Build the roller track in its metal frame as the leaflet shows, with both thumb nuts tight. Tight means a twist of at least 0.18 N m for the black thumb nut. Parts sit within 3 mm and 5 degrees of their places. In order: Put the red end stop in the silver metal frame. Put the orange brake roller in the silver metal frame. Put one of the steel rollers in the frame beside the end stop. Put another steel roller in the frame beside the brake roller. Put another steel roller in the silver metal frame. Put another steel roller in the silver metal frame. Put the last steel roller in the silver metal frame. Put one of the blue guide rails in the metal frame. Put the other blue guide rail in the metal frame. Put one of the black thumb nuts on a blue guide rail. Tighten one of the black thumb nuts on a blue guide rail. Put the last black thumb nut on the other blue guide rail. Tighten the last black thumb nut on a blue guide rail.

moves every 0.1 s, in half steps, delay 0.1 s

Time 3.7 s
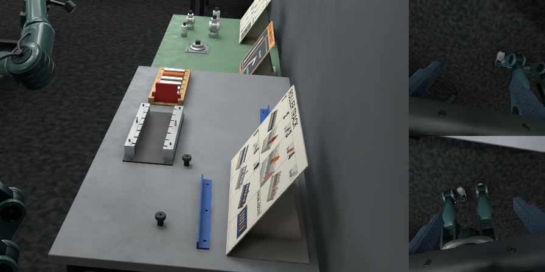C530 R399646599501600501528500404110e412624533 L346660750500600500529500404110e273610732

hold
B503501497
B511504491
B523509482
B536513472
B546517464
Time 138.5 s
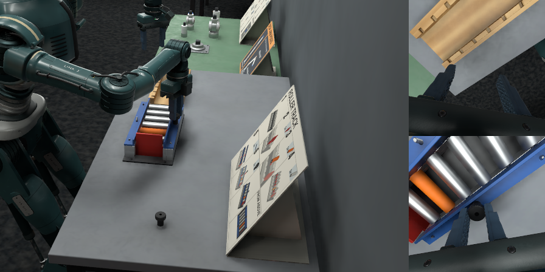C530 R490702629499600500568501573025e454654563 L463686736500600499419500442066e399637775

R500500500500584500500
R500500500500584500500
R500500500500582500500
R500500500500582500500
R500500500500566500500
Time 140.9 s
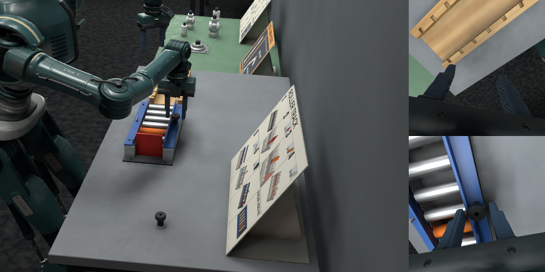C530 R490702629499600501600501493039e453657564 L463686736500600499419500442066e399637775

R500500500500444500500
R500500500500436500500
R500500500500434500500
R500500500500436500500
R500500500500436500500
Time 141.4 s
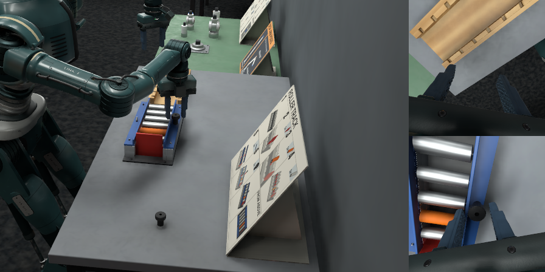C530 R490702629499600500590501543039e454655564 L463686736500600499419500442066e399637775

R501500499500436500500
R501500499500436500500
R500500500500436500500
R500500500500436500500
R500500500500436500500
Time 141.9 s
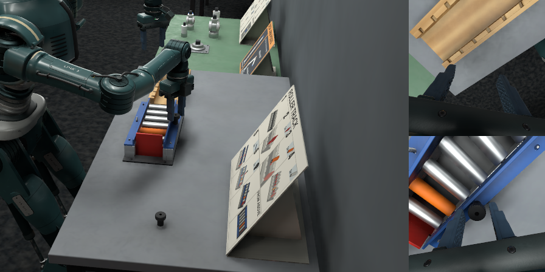C530 R490702629499600499547501588039e454653563 L463686736500600499419500442066e399637775

R500500500500436500500
R499500501500434500500
R499498501500434500500
R500498500500436500500
R500500500500436500500
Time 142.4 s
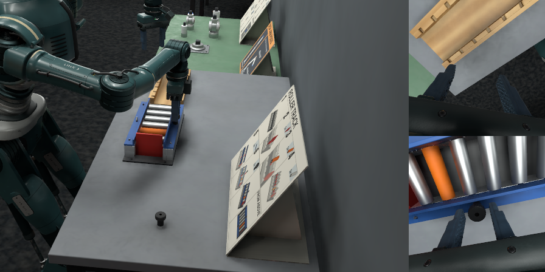C530 R490701629499600499490501600039e454651563 L463686736500600499419500442066e399637775

R500502500500436500500
R500500500500436500500
R500500500500436500500
R500500500500436500500
R501500501500436500500
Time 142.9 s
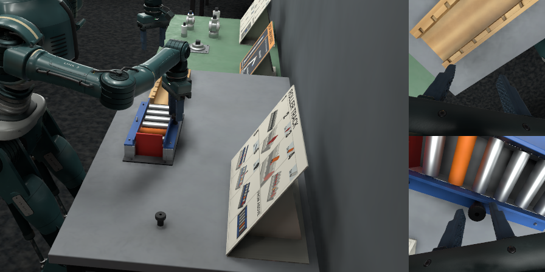C530 R489702629500600498438501578039e454649562 L463686736500600499419500442066e399637775

R501498501500434500500
R500500500500436500500
R500500500500436500500
R500500500500436500500
R500500500500436500500
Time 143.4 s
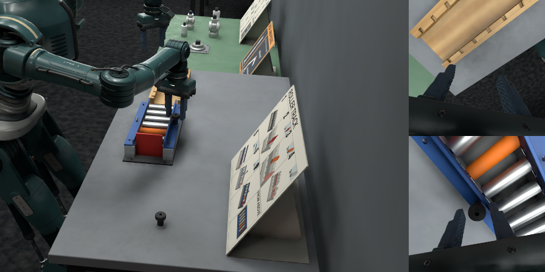C530 R489702629501600498407501536039e455648562 L463686736500600499419500442066e399637775

R500500500500450500500
R500500500500474500500
hold
hold
hold
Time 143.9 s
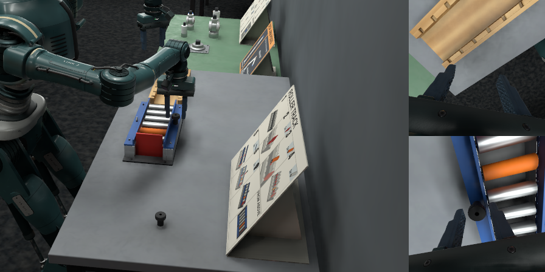C530 R489702629501600499400501508039e455647562 L463686736500600499419500442066e399637775

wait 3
R500500500500500500496
hold
R500500500500500500496
R500500500500500500496
hold
R500500500500500500496
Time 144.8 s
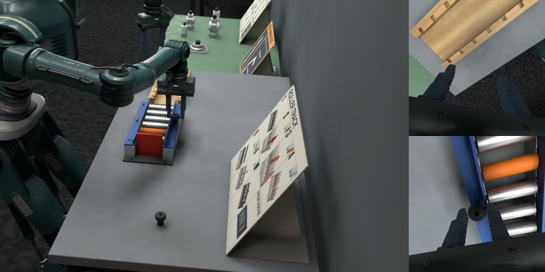C530 R489702629501600499400501508031e455647562 L463686736500600499419500442066e399637775

hold
R500500500500500500496
hold
R501500501500500500496
hold
R501500501500500500496
R500500500
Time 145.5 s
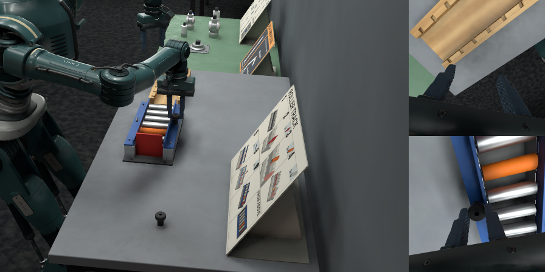C530 R489702629501600499400501508025e455647562 L463686736500600499419500442066e399637775

hold
R500500500500500500505
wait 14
R500500500500518500500
R500500500500550500500
R500500500500574500500
R500500500500582500500
R500500500500582500500
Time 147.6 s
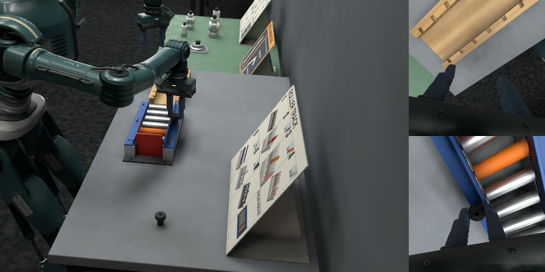C530 R489702629501600498411501545025e455648562 L463686736500600499419500442066e399637775

R500500500501582499500
R500500500501584499500
R500500500500584500500
R500500500500582500500
R500500500500582500500
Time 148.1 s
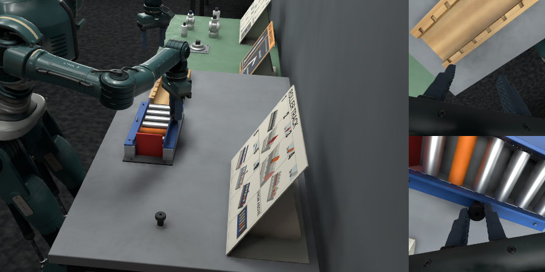C530 R489702629500600499464501593025e454650563 L463686736500600499419500442066e399637775

R500500500500584500500
R500500500500584500500
R500500500500584500500
R500500500500582500500
R500500500500582500500
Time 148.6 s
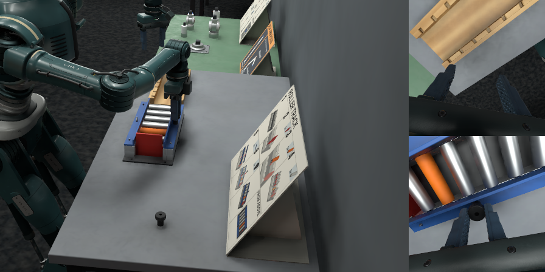C530 R490702629499600499537501593025e454652563 L463686736500600499419500442066e399637775

R500500500500584500500
R500500500500584500500
R500500500500584500500
R500500500501584499500
R500500500501584499500
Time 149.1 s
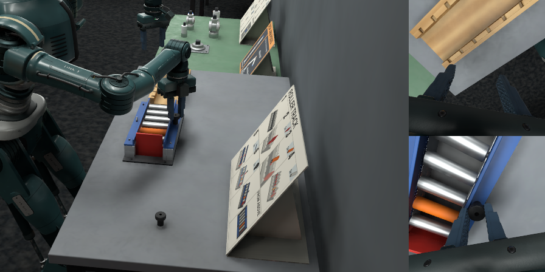C530 R490702629499600500591501542025e454654564 L463686736500600499419500442066e399637775

R500500500500584500500
R500500500500564500500
R500500500500534500500
hold
hold
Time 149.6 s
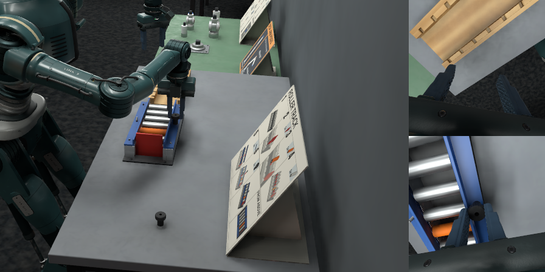C530 R490702628499600501600501491025e453656564 L463686736500600499419500442066e399636775

R500500500500500500515
R500500500500500500514
hold
hold
hold
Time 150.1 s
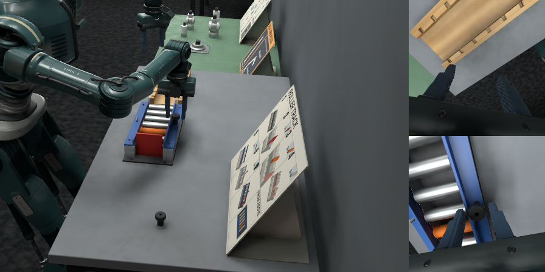C530 R490702628499600501600501491039e453656564 L463686736500600499419500442066e399637775

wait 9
R500500500500486500500
R500500500500462500500
R500500500500442500500
R500500500500436500500
R500500500500436500500
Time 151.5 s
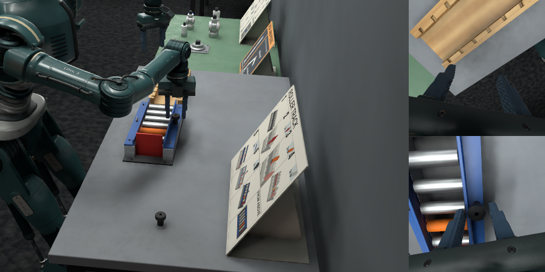C530 R490702629499600500598501521039e454655563 L463686736500600499419500442066e399637775

R500500500500436500500
R500500500500436500500
R500500500500434500500
R500500500500436500500
R500500500500436500500
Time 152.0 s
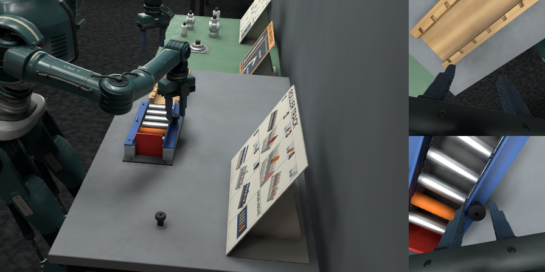C530 R490702629499600500570501571039e454653563 L463686736500600499419500442066e399637775

R500500500500436500500
R500500500500436500500
R500500500500436500500
R500500500500436500500
R500500500500436500500
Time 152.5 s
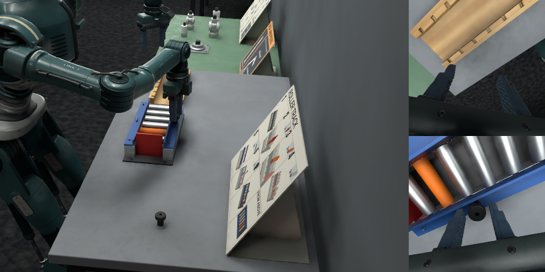C530 R490702629499600499520501598039e454651563 L463686736500600499419500442066e399637775

R500500500500436500500
R499500501500436500500
R499500501500436500500
R500500500500436500500
R501500499500436500500
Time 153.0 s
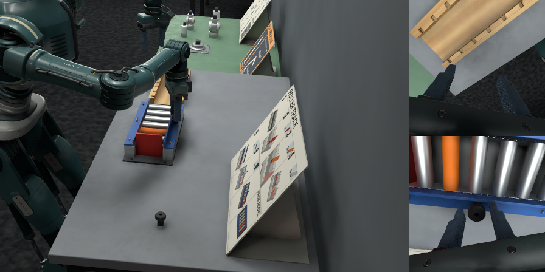C530 R489702629500600499463501593039e454650562 L463686736500600499419500442066e399637775

R501500501500436500500
R501500501500434500500
R500500500500434500500
R499500499500436500500
R500500500500436500500
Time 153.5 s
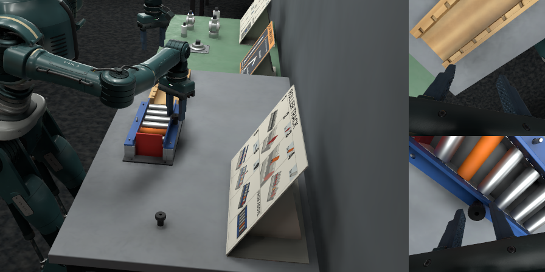C530 R489702629500600499418501557039e454648562 L463686736500600499419500442066e399637775

R500500500500436500500
R500500500500436500500
R500500500500450500500
R501498501500474500500
hold
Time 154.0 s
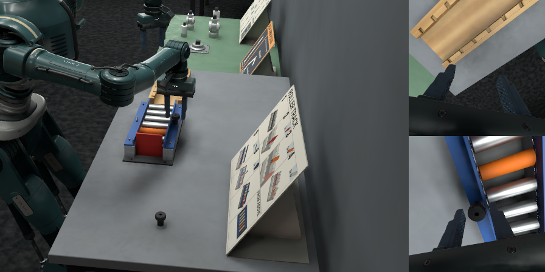C530 R489702629501600499400501509039e455647562 L463686736500600499419500442066e399637775

R500500500
hold
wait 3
R500500500500500500496
hold
R500500500500500500496
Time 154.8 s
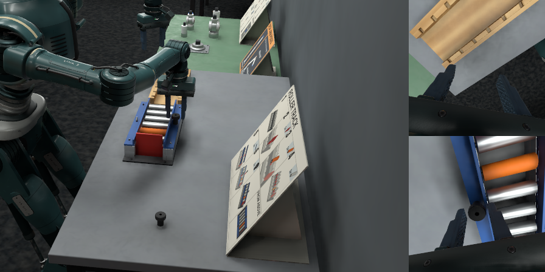C530 R489702629501600499400501509035e455647562 L463686736500600499419500442066e399637775

hold
R500500500500500500496
hold
R500500500500500500496
hold
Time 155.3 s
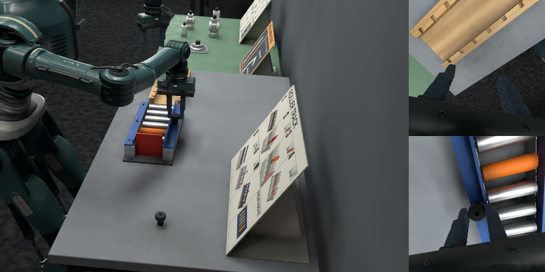C530 R489702629501600499400501509025e455647562 L463686736501600499419500442066e399637775

R500500500500500500496
hold
R500500500500500500496
hold
hold
R500500500500500500505
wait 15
R500500500500518500500
R501500499500550500500
R501500499500574500500
R500500500500582500500
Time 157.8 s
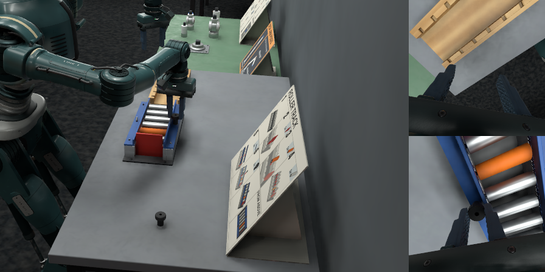C530 R489702629500600499407501538025e455648562 L463686736501600499419500442066e399637775

R500500500500582500500
R500500500500584500500
R500500500500584500500
R500500500500582500500
R500500500500582500500
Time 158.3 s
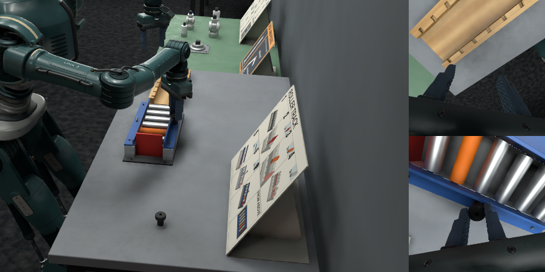C530 R489702629500600499457501591025e454649562 L463686736500600499419500442066e399637775

R500500500500584500500
R500500500500584500500
R500500500500584500500
R500500500500582500500
R500500500500584500500
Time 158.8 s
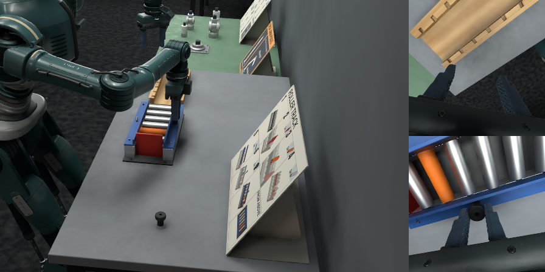C530 R490702629499600499531501595025e454651563 L463686736500600499419500442066e399637775

R500500500500584500500
R500500500500582500500
R500500500500582500500
R500500500500582500500
R500500500500584500500
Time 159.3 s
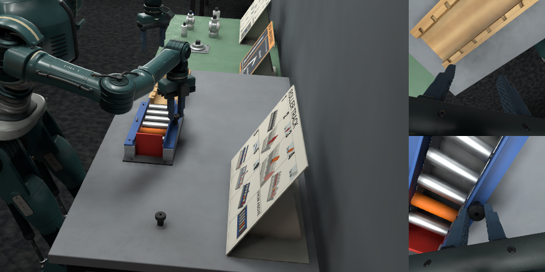C530 R490702629499600500590501543025e454653563 L463686736500600499419500442066e399637775

R500500500500584500500
R500500500500584500500
R500500500500564500500
R500500500500534500500
hold
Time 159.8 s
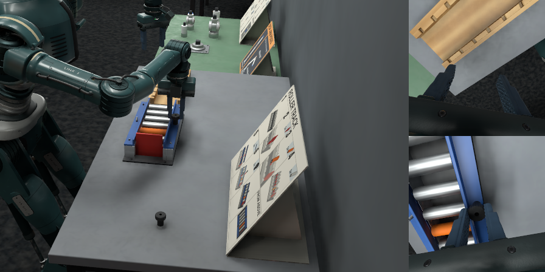C530 R490702629499600501600501492025e454655564 L463686736500600499419500442066e399637775

hold
hold
R500500500500498500515
hold
R500500500500500500500
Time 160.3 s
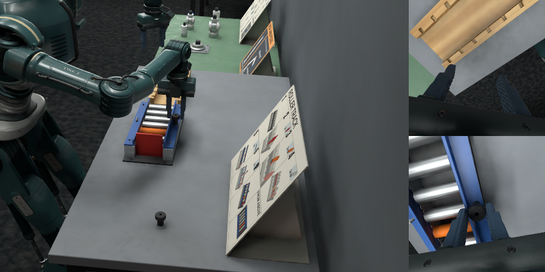C530 R490702629499600501600501492039e454655564 L463686736500600499419500442066e399637775

hold
hold
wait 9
R500500500500500500496
hold
R500500500500500500496
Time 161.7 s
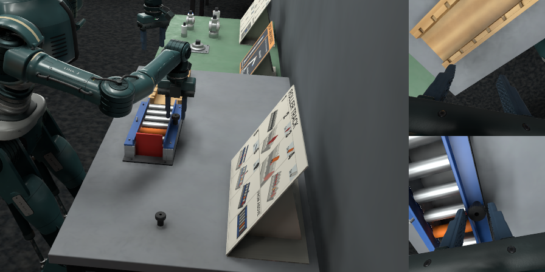C530 R490702629499600501600501491036e454655564 L463686736500600499419500442066e399637775

hold
R500500500500500500496
hold
R500500500500500500496
hold
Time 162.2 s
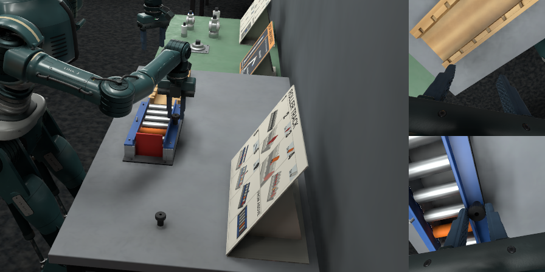C530 R490702629499600501600501491025e454655564 L463686736500600499419500442066e399637775

R500500500500500500496
hold
R500500500500500500496
hold
R500500500500500500505
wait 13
R500500500500500500514
hold
hold
hold
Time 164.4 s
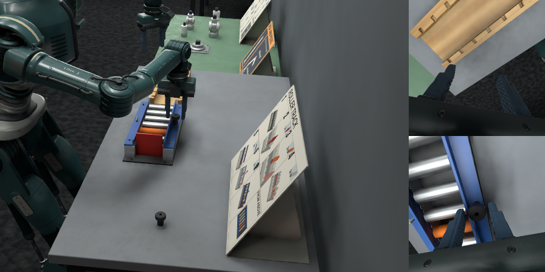C530 R490702629499600501600501491039e454655564 L463686736500600499419500442066e399637775

hold
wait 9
R500500500500486500500
R500500500500462500500
R500500500500442500500
R500500500500436500500
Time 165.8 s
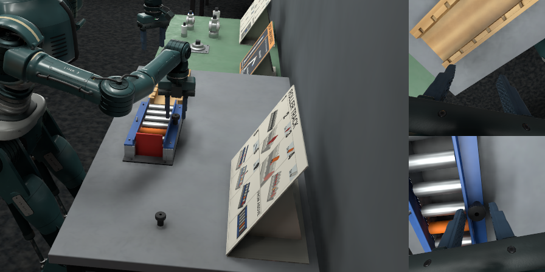C530 R490702629499600500599501515039e454655564 L463686736500600499419500442066e399637775

R500500500500436500500
R501500499500436500500
R501500499500436500500
R500500500500436500500
R499500501501436501500
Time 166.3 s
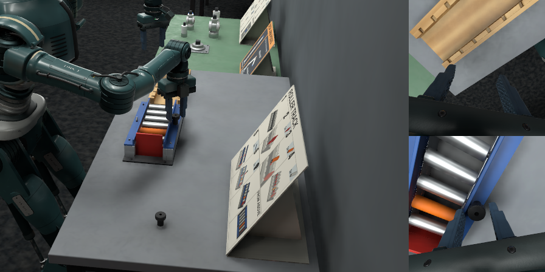C530 R490702629499600500570501571039e454653563 L463686736500600499419500442066e399637775

R500500500501436501500
R501500499500436500500
R500500500500436500500
R499498501500436500500
R500498500500436500500
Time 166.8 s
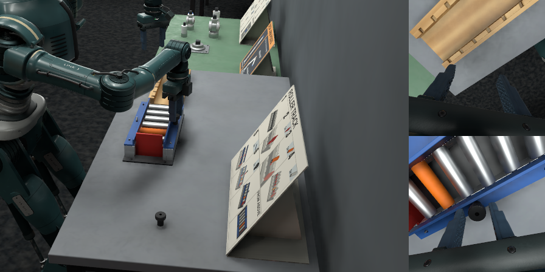C530 R490702629499600499520501598039e454651563 L463686736500600499419500442066e399637775

R500500500500434500500
R500502500500436500500
R500500500500436500500
R500500500501436501500
R500500500501436501500
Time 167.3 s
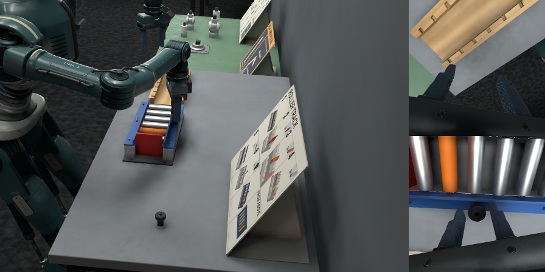C530 R489702629499600499468501595039e454649563 L463686736500600499419500442066e399637775

R500500500500436500500
R500500500500436500500
R500500500500436500500
R501500501500436500500
R501500501500436500500
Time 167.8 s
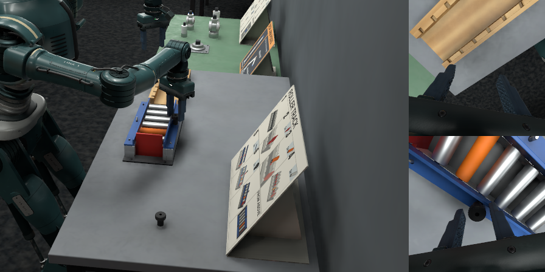C530 R489702629499600498421501562039e455648563 L463686736500600499419500442066e399637775

R500500500501436501500
R499500499501436501500
R499500499500436500500
R500500500500450500500
R500500500500474500500
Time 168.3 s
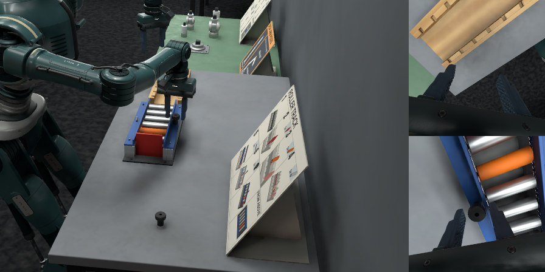C530 R489702629500600498401500512039e455647562 L463686736500600499419500442066e399637775

hold
R500500500
hold
R501500501500500500500
hold
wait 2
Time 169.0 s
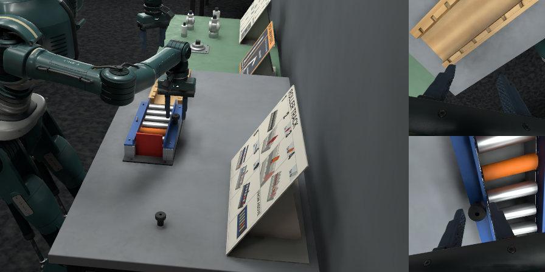C530 R489702629500600498400500509039e455647562 L463686736500600499419500442066e399637775

R500500500500500500496
hold
hold
R500500500500500500496
hold
R500500500500500500496
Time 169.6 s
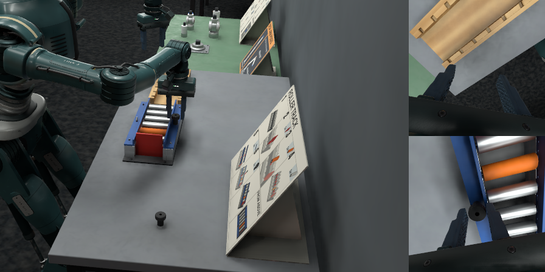C530 R489702629500600498400500509031e455647563 L463686736500600499419500442066e399637775

hold
R500500500500500500496
hold
R501500499500500500496
hold
R500500500500500500496
hold
hold
R500500500500500500505
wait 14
R500500500500508500500
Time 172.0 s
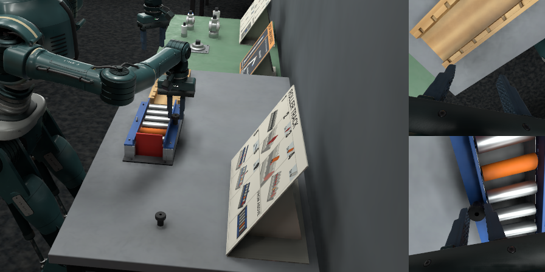C530 R489702629500600498400500509025e455647562 L463686736500600499419500442066e399637775

R500500500500520500500
R500500500500528500500
R501500499500532500500
R501500499500532500500
R501500499500532500500
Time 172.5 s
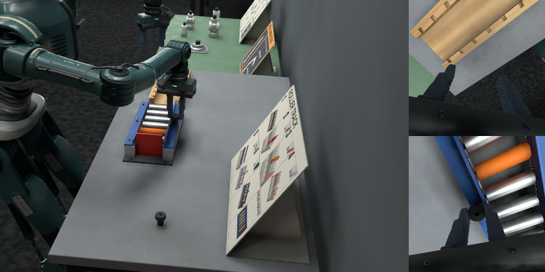C530 R489702629499600499405500531025e455647562 L463686736501600499419500442066e399637775

R500500500500532500500
R500500500500532500500
R500500500499532499500
R500500500499532499500
R500500500500532500500
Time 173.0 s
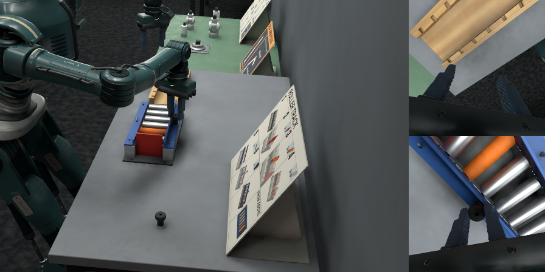C530 R489702629499600498418501558024e455648562 L463686736500600499419500442066e399637775

R500500500500532500500
R501500499500532500500
R500500500500532500500
R500500500500532500500
R500500500500532500500
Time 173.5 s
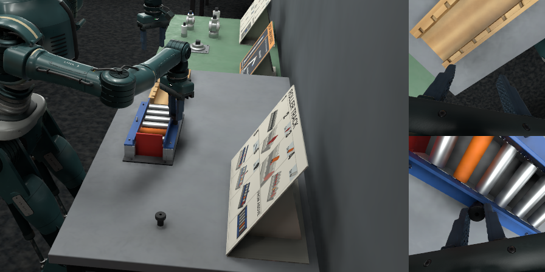C530 R489702629499600499438500579024e455649562 L463686736500600499419500442066e399637775

R500500500500532500500
R501500499500532500500
R501500499500524500500
R501500499500512500500
hold
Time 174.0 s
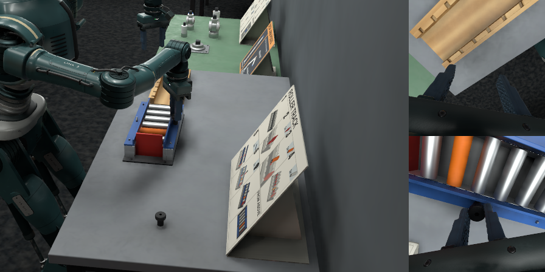C530 R489702629499600499457500591024e454649562 L463686736501600499419500442066e399637775

hold
R500500500500506500500
R500500500499530499500
R500500500499558499500
R501500499500574500500
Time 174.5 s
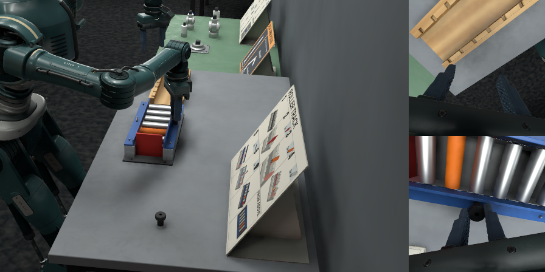C530 R489702629499600499478501597024e454650563 L463686736500600499419500442066e399637775

R501500499500578500500
R501500499499576499500
R500500500499578499500
R500500500499578499500
R500500500500578500500
